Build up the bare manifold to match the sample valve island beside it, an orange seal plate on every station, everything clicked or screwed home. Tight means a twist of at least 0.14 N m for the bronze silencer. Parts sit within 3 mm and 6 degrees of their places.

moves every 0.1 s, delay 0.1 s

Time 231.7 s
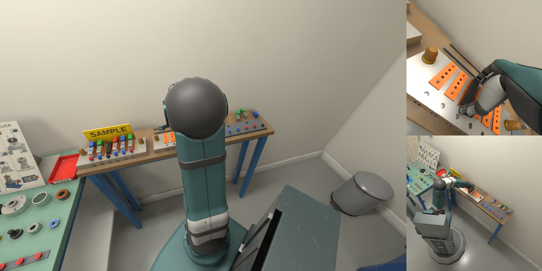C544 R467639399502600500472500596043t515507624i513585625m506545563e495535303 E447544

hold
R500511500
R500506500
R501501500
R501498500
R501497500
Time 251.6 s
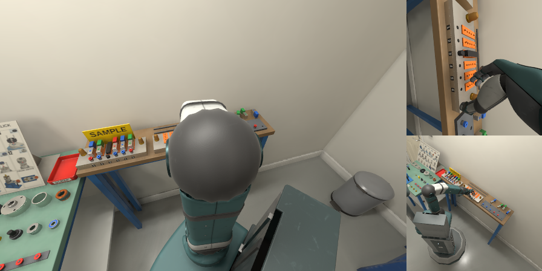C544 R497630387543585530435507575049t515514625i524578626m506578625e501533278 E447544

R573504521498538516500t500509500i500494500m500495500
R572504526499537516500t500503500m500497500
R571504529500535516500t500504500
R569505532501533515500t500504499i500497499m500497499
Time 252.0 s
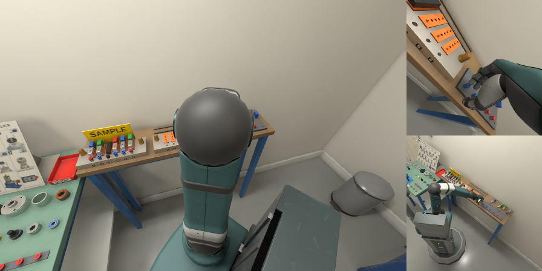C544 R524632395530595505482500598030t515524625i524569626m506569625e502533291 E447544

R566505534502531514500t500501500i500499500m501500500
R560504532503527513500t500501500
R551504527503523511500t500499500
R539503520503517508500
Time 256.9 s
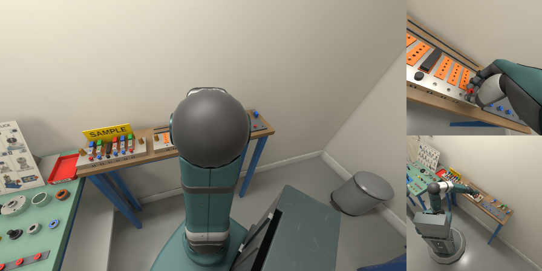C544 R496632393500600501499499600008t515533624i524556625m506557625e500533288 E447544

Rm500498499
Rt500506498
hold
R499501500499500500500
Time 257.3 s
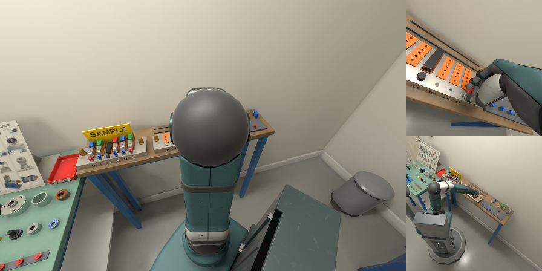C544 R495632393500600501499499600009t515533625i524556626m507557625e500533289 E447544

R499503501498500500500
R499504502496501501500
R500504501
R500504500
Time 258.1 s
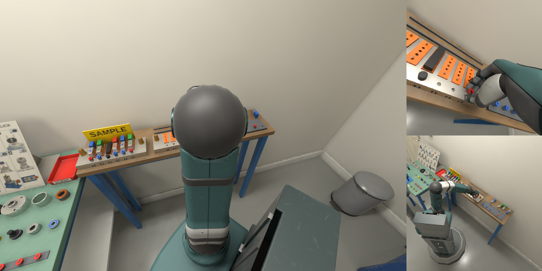C544 R495635393499600497500503600009t515533624i524556626m507557625e500533292 E447544

hold
R500502500
R500503500t501504499i499497499
R500503500t500501500i500499500m500499500
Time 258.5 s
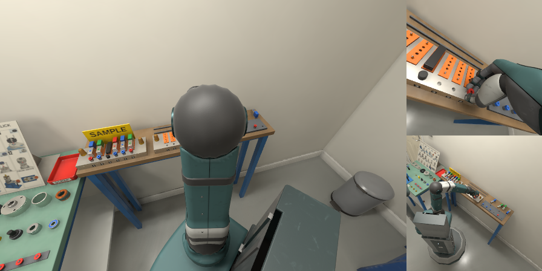C544 R495636393499600497500503600009t515533624i524556626m507557625e500533292 E447544

Rt500499500i500501500m500501500
Rt500497500i500503500m500504500
Rt500495500i500505500m500506500
Rt500492500i500512500m500509500
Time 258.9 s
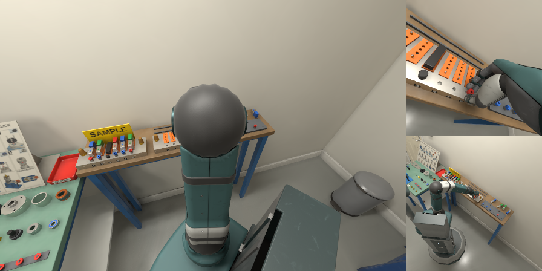C544 R495636393499600497500503600013t514530624i524558626m507560625e500533292 E447544

Rt500496500i500509500
Rt501499500i500505500m500504500
Rt501502500i500502500m500501500
hold
R500499500
R500492500i500502500
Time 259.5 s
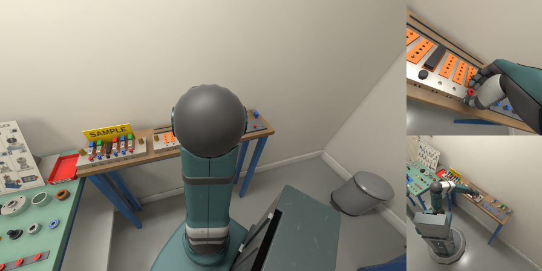C544 R495636393499600497500503600025t515527625i524566625m507567625e500533292 E447544

R501486499
R503487493501500499500i500500499
R506494487502500499500i500499500
R506500487
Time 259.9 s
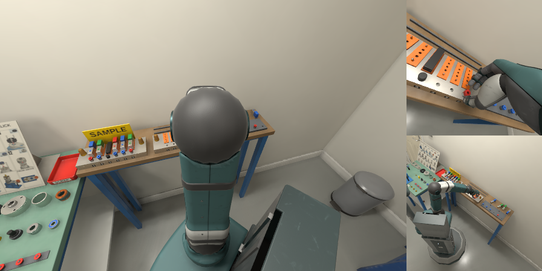C544 R495632392499600498500502600025t515527625i524567625m507567625e500533289 E447544

R504505491501500499500
R502508496
R501509498
R500511499
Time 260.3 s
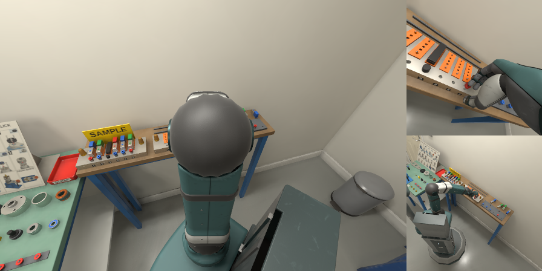C544 R497633388500600500500500600025t515527625i524566625m507567625e500533285 E447544

R500515499
R501515498i500502501
hold
Ri501504502
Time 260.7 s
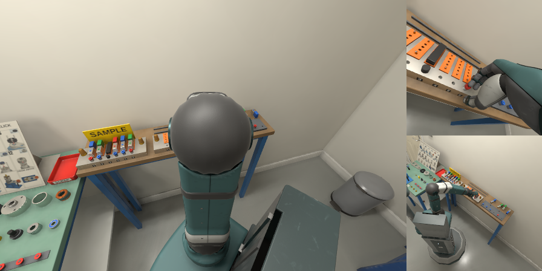C544 R497634389500600503500497600024t515527625i523564624m507567625e500533286 E447544

Ri501504502
Ri501505502
Ri501505503
R501512498i501506503
R501503498
R500495500i502507502
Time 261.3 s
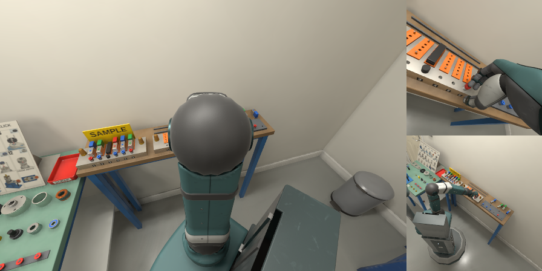C544 R497634389500600503500497600024t515527625i523564625m507567625e500533286 E447544

R497495509498499500500
R494499517499498500500i500501500
R495509513i499497499
R498515505i499496499
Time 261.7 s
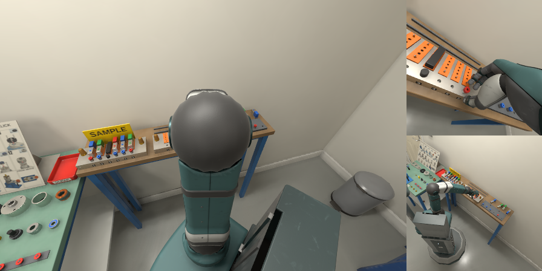C544 R496632391500600500499500600027t515527625i525571627m507567625e500533288 E447544

R500511500
hold
R500501500
R500501500t500505500i500495500m500495500
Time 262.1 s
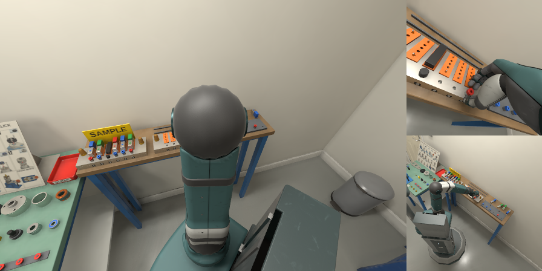C544 R495636393500600500498500600024t515527625i524566626m507567625e500533292 E447544

hold
Rt500505500i500494500m500495500
Rt500505500i500494500m500495500
Rt500505500i500494500m500495500
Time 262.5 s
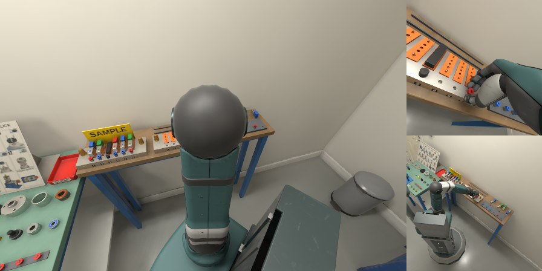C544 R495637393500600500498500600014t515532625i524560626m507562625e500533292 E447544

Rt500500499i500494500m500495500
Rt500499499i500499499m500495500
Rt500502499i499497499m500499500
Rt500508499i499496499m500499499
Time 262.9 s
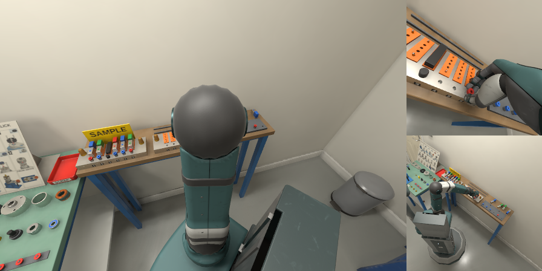C544 R495637393500600500498500600011t515531624i524557626m507557626e500533292 E447544

Rt501512497i499494498m499498498
Rt501510498i499494498
Rm500497498
hold
Rm500497499
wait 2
R500497500
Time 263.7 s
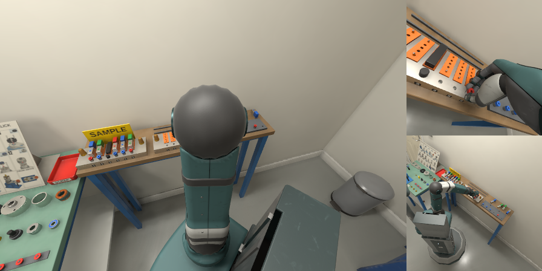C544 R495637393500600500498500600008t515534625i524556626m506557625e500533292 E447544

R500495500
hold
Rt501510497i498494498m500496498
Rt502512497m500495498
Rt502512496
Rt501509497i499495498m500496498
R500498500t500503499i500498499m500499499
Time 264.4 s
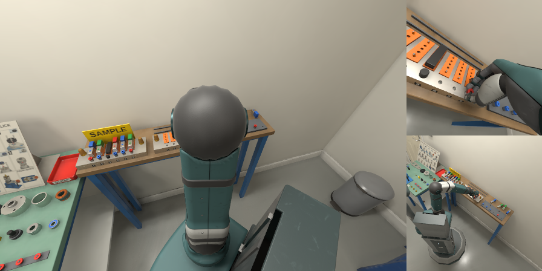C544 R495636392500600500498500600009t515533625i524556626m507557625e500533291 E447544

R500500500t500499500i500501500m500501500
Rt500497500i500504500m500504500
R500498500t500495500i500505500m500505500
R500490500t500492500i500511500m500509500
R500484499t500495500i500508500m500506500
R500487499t501498500
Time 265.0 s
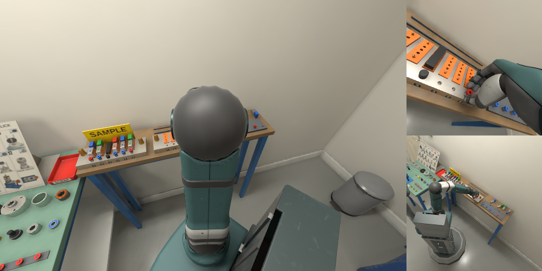C544 R495635393500600500498500600020t515528625i524562626m507563625e500533290 E447544

R500495500t501501500
hold
hold
R504494500t500500499m500501500
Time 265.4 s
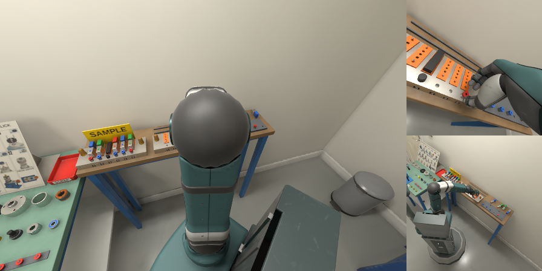C544 R495631392500600500498500600026t515526625i524567626m507567625e500533288 E447544

R509489500499502500500
R520494501500505500500t500499500
R531503503500508500500
R538509507500509500500
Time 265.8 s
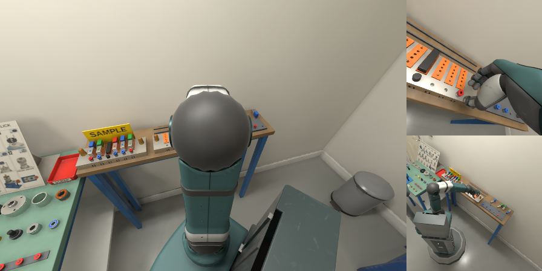C544 R499628393500600500502500600026t515526624i524567626m507567625e501533287 E447544

R541510512500510500500
R540510518500509500500
R536510521500507499500
R529508519500505499500
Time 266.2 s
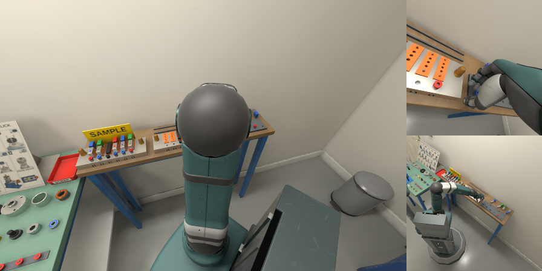C544 R514632397500600499515501599027t515525625i524567626m507568625e502533294 E447544

R521505514501504500500
R512502508
hold
R502500500
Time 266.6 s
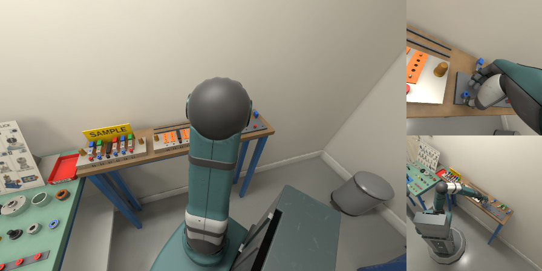C544 R523635404500600499521501598027t515526625i524567626m507568625e505535302 E447544

hold
R500500500500500500500
R500500500
R500503500
R500510500
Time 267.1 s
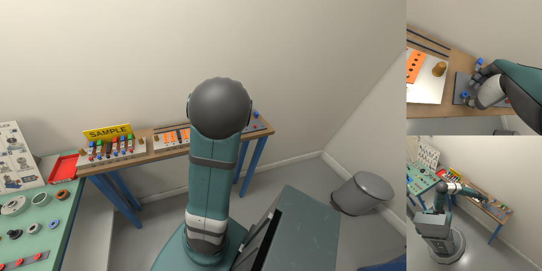C544 R523635404500600500521500598027t515526625i524567626m507568625e505535302 E447544

R500514500
R500515500
R500511499
hold
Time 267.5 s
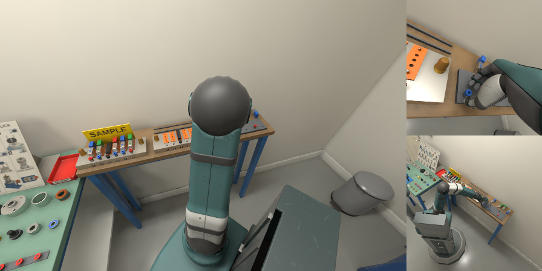C544 R523640404500600500521500598027t515526625i524567626m507568625e505536305 E447544

R500501500
hold
Rt500506500i500494500m500495500
hold
Rt500506500i500493500m500494500
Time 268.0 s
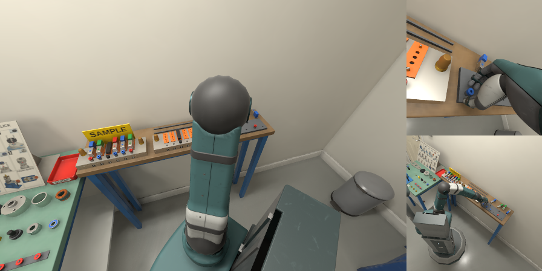C544 R523641404500600500521500598025t515527625i524566626m507567626e505536305 E447544

Rt500505500i500493500m500494500
Rt500505500i500493500m500494500
Rt500505500i499493500m500494500
Rt500501499i499498499m500494499
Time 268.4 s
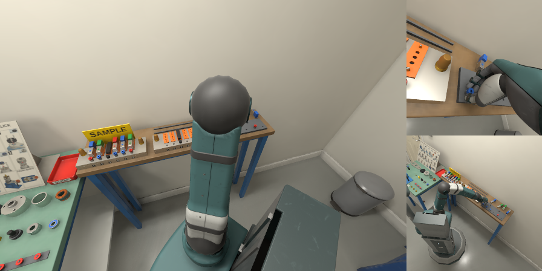C544 R523641404500600500521500598010t515533625i525558626m507559626e505536305 E447544

Rt500504499i499496499m500498499
Rt501509497i499495498m499498498
Rt501513496i499494498m499498498
Rt501510497i499495498
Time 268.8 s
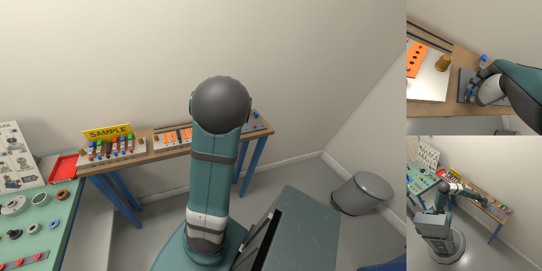C544 R523641404500600500521500598008t515533625i524556626m507557626e505536305 E447544

hold
Rm500496498
hold
hold
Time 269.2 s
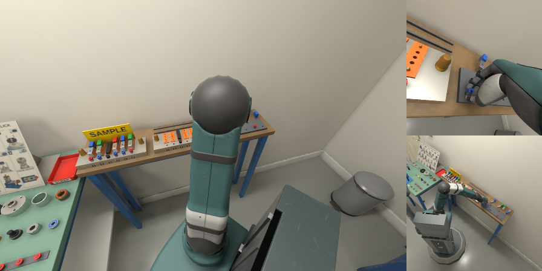C544 R523641404500600500521500598007t515535624i524556626m506557625e505536305 E447544

R500488500
R498475499m500497499
R489465495500498500500t501508498
R477465491500495500500
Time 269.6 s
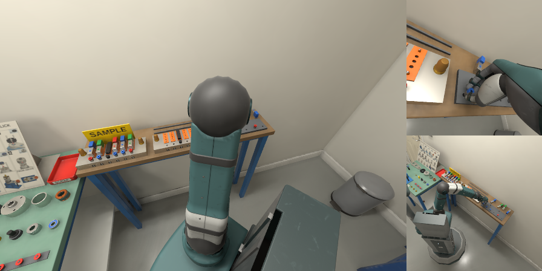C544 R523636403500600500521500598007t515535624i524556626m506557625e505535302 E447544

R463475487500492500500
R452487483500489500500
R446496481499487500500
R445500480499486500500
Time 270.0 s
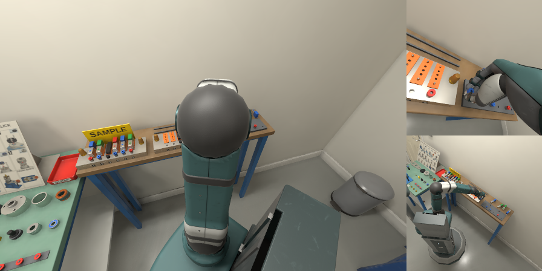C544 R509626398500600500510500599007t515534624i524556626m506557625e501533291 E447544

R450505482499488500500
R459509486500490501500
R474514492500494501500
R486517496
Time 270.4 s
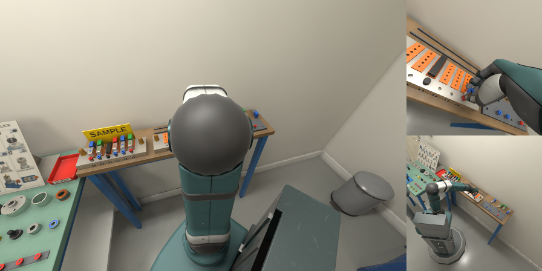C544 R491627391501600500493500600007t515534624i524556626m506557625e500533285 E447544

R494514498
R497507500
hold
R499501500
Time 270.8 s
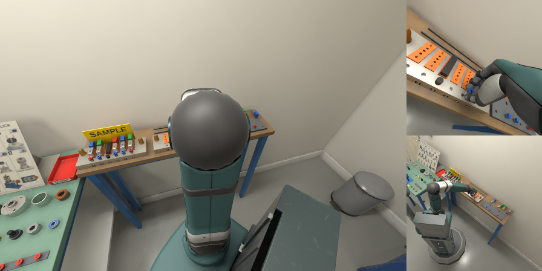C544 R487632390500600500491500600007t515534624i524556626m506557625e500533287 E447544

hold
hold
R500503500
R500505499501501501500
R500505499
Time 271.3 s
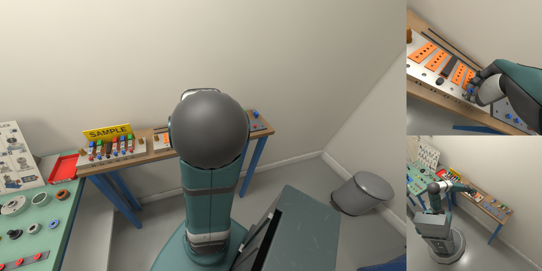C544 R487633390500600500491500600007t515534624i524556626m506557625e500533288 E447544

R500503500
R500503501
R500504500
hold
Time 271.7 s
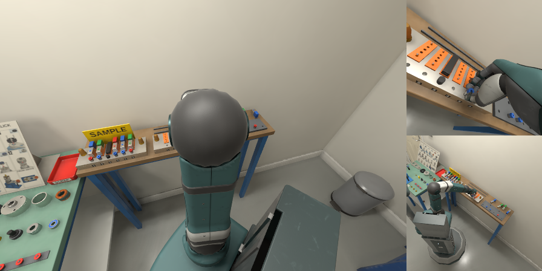C544 R487635390499600501492499600007t515534624i524556626m506557625e500533289 E447544

R500501500
hold
hold
R500501500
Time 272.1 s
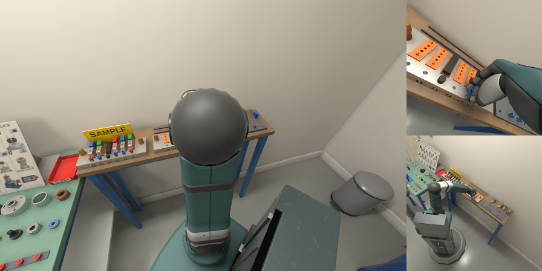C544 R487636390499600501492499600007t515534624i524556626m506557625e500533289 E447544

R500503500t501506498i499496498m500497499
Rt500502500i500499500m500499500
Rt500499500i500501500m500501500
Rt500497500i500503500m500504500
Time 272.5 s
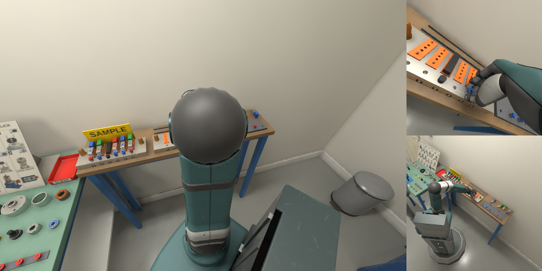C544 R487636390499600501492499600008t515534625i525556626m506557626e500533290 E447544

Rt500495500i500505500m500505500
Rt500491500i500513500m500509500
Rt500495500i499509500
Rm500504500
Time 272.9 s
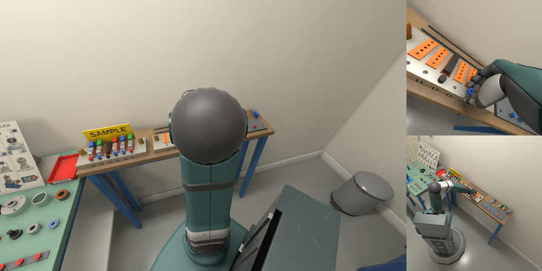C544 R487636390499600501492499600023t515527625i525565626m506565625e500533290 E447544

Ri499500500
hold
R501499500i500500499
R502491497
R503484494
R505489490500500499500
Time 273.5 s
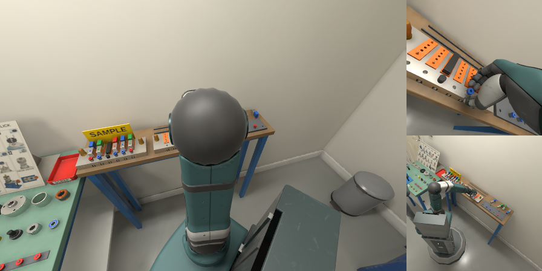C544 R487635390499600501492499600026t515526625i523567625m506567626e500533288 E447544

R507500488499501499500
R506507491i500500501
R503508497
R501511499
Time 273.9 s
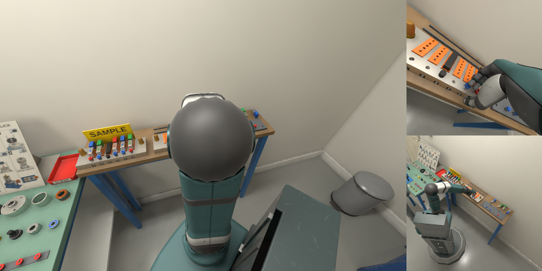C544 R489633386500600500493500600026t515526625i524567625m506567626e500533283 E447544

R501515499
R501515498
hold
hold
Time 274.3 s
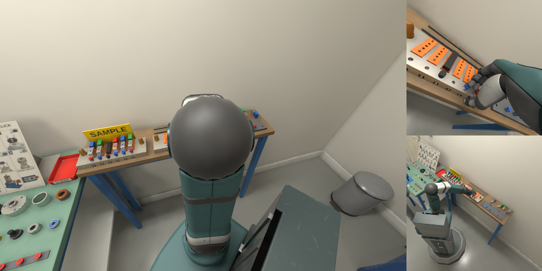C544 R489634387500600503493497600025t515526625i523565624m506567626e500533284 E447544

R501503498i501504502
R500494500
R496494509498498499500
R493499515
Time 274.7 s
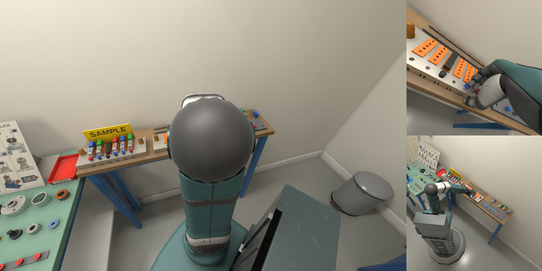C544 R489633386500600501493499600026t515526625i524567626m506567626e500533283 E447544

R495510512499499500500i500499499
R498516505
R499511500
R499504500
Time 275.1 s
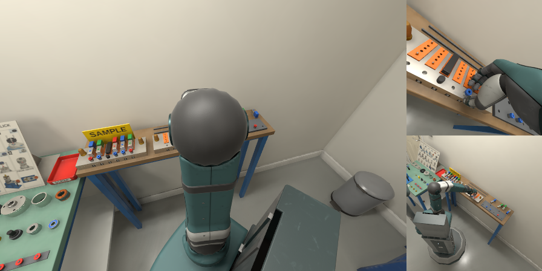C544 R487636390500600499491501600026t515526625i524567626m506567626e500533289 E447544

hold
Rt500506500i500496500m500495500
hold
Rt500506500i500496500m500494500
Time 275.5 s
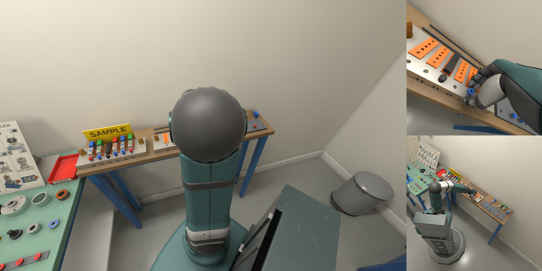C544 R487637390500600500491500600021t515529625i524565625m507565626e500533290 E447544

Rt500506500i500495500m500494500
Rt500505500m500494500
Rt500501500i500495500m500494500
Ri500495500
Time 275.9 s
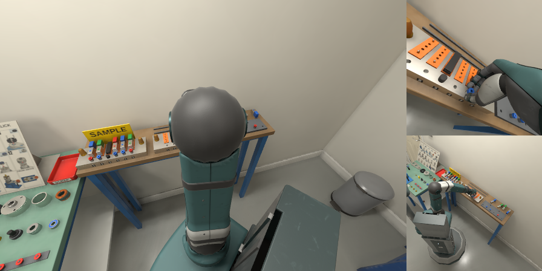C544 R487637390500600500491500600010t515534625i524559625m507558626e500533290 E447544

Ri500495500m500499499
Rt500504499i500499500m500497499
Rt501509498i499499499m500496498
Rt501511497i499498499m499494498
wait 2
Ri499496498
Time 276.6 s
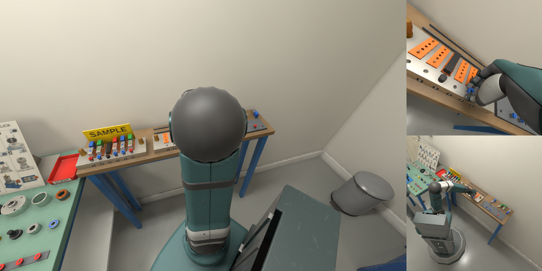C544 R487637390500600500491500600007t515534625i524557625m506556626e500533290 E447544

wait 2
R501497500
R501495500
R500495501
Rt501510497m500494497
Rt501511497i499495499
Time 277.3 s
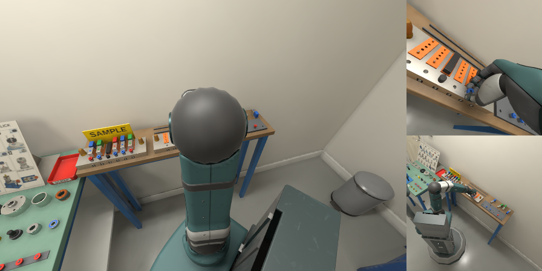C544 R487636390500600499491501600007t515534625i524557625m506556626e500533290 E447544

Rt501512496
Rt501509497i499497499m500495498
R500499500t500503499i500499499m500498499
R500500500t500499500i500502500m500501500
Rt500497500i500504500m500504500
R500498500t500495500i500506500m500505500
R500491499t500492499i500509500m500512499
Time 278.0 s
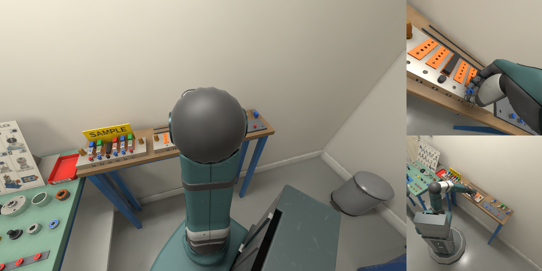C544 R487636390500600500491500600011t515532625i524558625m506557626e500533290 E447544

R500484499t500495499i500506500m500508499
R500487499
R500495500t501500500i500501500
hold
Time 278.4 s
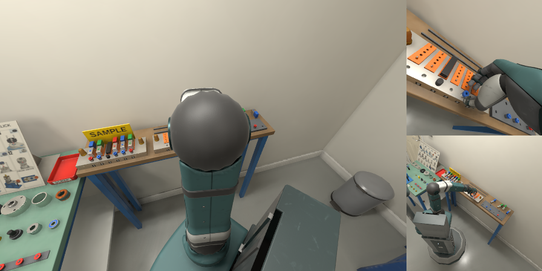C544 R487631390500600500491500600026t515526624i524566625m506567625e500533287 E447544

R500500500t500501500
R501499499t500500501i500501500m500501500
R504493501t500499500
R509489504499502500500
